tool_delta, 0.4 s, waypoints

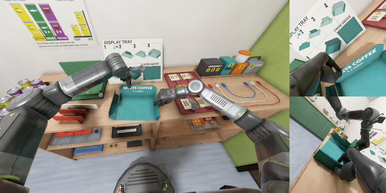R 82 468 352, -39 92 5, -92 -39 -1, 0, tips 14 42 122, 15 67 125, 7 45 63, -10 43 56, -22 41 51. L -95 402 452, 0 100 -3, -1 -3 -100, 0, tips 15 -39 124, 17 -50 125, 6 -45 62, -10 -43 56, -22 -42 51. Base. Head -5 44. Camera 496, 0 74 67, 100 -1 0

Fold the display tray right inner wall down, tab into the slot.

R499503506518500500501t501499500i501501500m500500500r500500500l500500500 L501501508499500500500t504471485i507531482m500501501r500500500l500500500 B500500500
